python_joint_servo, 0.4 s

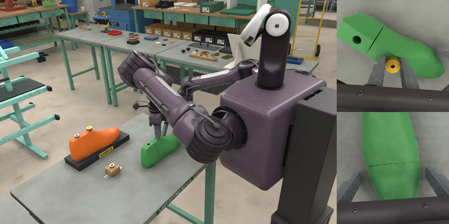R joints 83 25 -102 65 -58 27 31, 564 -54 22, -12 49 -86, 97 23 0, 110. L joints 118 7 -132 84 -54 30 -150, 537 53 118, 0 0 -100, 68 -74 0, 24. Torso joints 699. Base. Camera -341 675 820, 69 -54 -48, -64 -77 -5
right.servo_j([1.443, 0.428, -1.785, 1.129, -1.012, 0.467, 0.546])
right.gripper.move(0.110)
left.servo_j([2.052, 0.124, -2.301, 1.473, -0.945, 0.528, -2.626])
left.gripper.move(0.024)
torso.move(0.699)
base.move(0.000, 0.000, 0.000)

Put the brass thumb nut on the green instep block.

right.servo_j([1.443, 0.426, -1.785, 1.128, -1.013, 0.468, 0.547])
right.gripper.move(0.084)
left.servo_j([2.052, 0.122, -2.301, 1.472, -0.946, 0.531, -2.625])
left.gripper.move(0.039)
